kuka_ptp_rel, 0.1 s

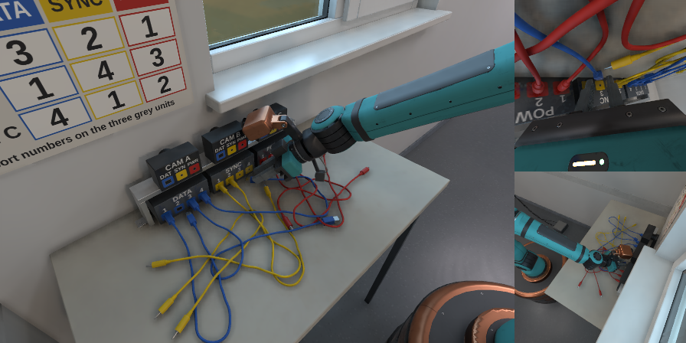R joints -33 6 121 75 24 -94, 625 467 28, 35 69 -63, -89 45 0, 23. Camera 131 655 506, 70 -26 -66, -37 -93 -3

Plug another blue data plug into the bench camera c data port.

PTP_REL {A1 -0.04, A2 0.04, A3 0.03, A4 0.20, A5 -0.04, A6 -0.19}
